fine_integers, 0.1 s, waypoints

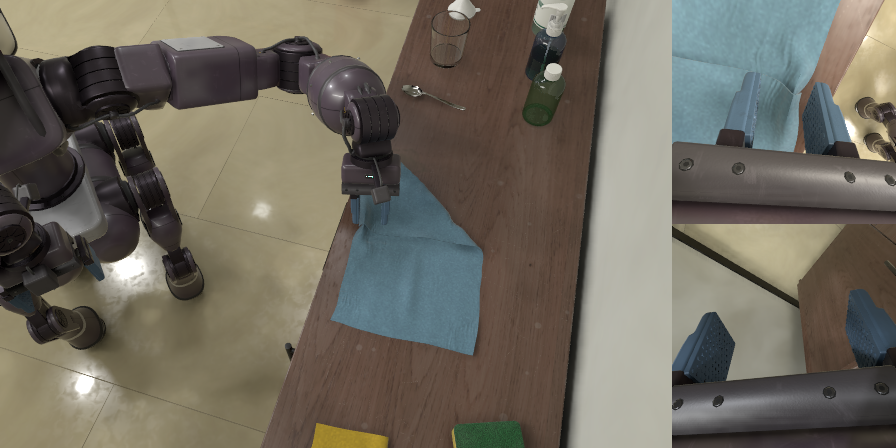R 587 75 956, 0 0 -100, 0 100 0, 94. L 649 558 855, 37 -22 -90, -53 -85 -1, 38. Camera 1108 295 1691, -48 20 -85, 47 88 -5
58694,7466,95592,30,31400,49,9400,64937,55783,85466,28430,-8213,6409,3763

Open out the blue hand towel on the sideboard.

58746,7515,95575,26,31406,42,9400,65432,55877,86274,29439,-5125,7279,3763
